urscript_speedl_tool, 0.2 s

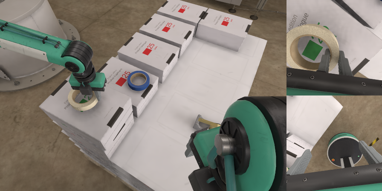R 102 337 42, 0 100 0, 29 0 -96, 110. L -193 570 382, 0 100 0, 100 0 -8, 18. Camera 1434, -1 83 56, 100 1 0

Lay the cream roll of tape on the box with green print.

speedl(in_tool([0.000, 0.000, 0.000, 0.00, 0.00, 0.00]), a=5) # right
rq_move(0) # right
speedl(in_tool([-0.002, -0.004, 0.048, 0.00, 0.00, 0.00]), a=5) # left
rq_move(255) # left
